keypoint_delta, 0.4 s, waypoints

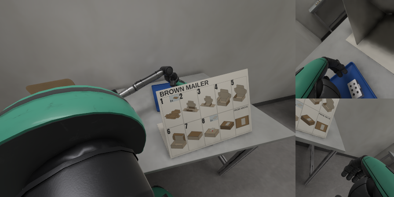R 447 333 -85, 6 98 16, 37 -17 91, 42, tips 15 18 124, 21 75 125, 4 75 125, -12 76 122, -28 78 109. L 176 429 502, 0 100 0, -100 0 -1, 65, tips 15 -7 125, 23 -87 126, 6 -88 126, -10 -40 66, -22 -39 59. Base. Head 57 34. Camera 1287, -8 62 78, 99 12 0

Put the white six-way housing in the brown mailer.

R500500500498500496501499504t500500500i500501500m500500500l500500500 L500537500496501501505501501t500501500i500499500m500499500r500499500l500500500 B500500500
